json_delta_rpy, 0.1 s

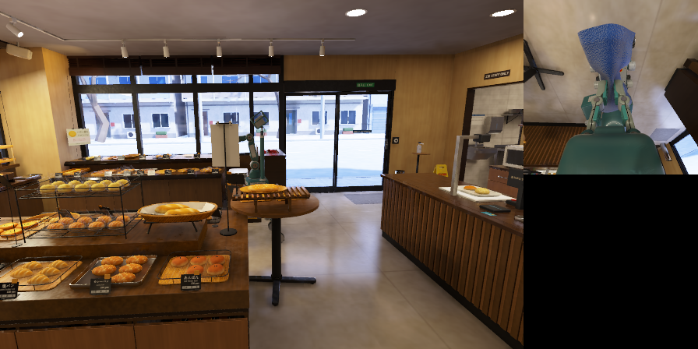R 419 -2 1044, 1 0 -100, 0 -100 0, 8. Base. Camera 462 3593 1606, -14 -97 -20, -99 15 -2

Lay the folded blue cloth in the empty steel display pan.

{"arm": {"grip": 0.09}, "base": {"forward": 26.7, "left": -3.0, "turn_left": -0.1}}
